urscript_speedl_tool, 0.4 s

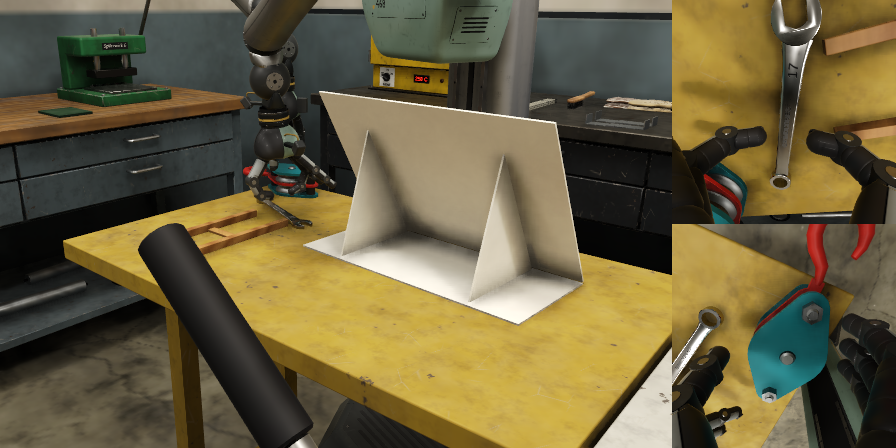R -117 324 1424, 0 100 0, 25 0 97, 99, tips 0 -59 145, 23 58 147, 0 58 147, -23 58 147. L -105 367 1255, 8 100 4, -86 9 -50, 32, tips 0 27 129, 23 -102 129, 0 -22 131, -23 -100 131. Base. Camera 1263, 0 32 95, 100 0 0

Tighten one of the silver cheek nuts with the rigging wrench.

speedl(in_tool([0.000, 0.000, 0.000, 0.00, 0.00, 0.00]), a=5) # right
rq_move(53) # right
set_thumb([0.000, 0.000, 0.000]) # right
set_index([0.000, 0.000, 0.000]) # right
set_middle([0.000, 0.000, 0.000]) # right
set_ring([0.000, 0.000, 0.000]) # right
speedl(in_tool([0.000, 0.001, 0.027, 0.00, 0.00, 0.00]), a=5) # left
rq_move(198) # left
set_thumb([0.000, 0.000, 0.000]) # left
set_index([0.000, 0.000, 0.000]) # left
set_middle([0.000, 0.000, 0.000]) # left
set_ring([0.000, -0.003, -0.002]) # left
set_base([0.000, 0.000, 0.000])
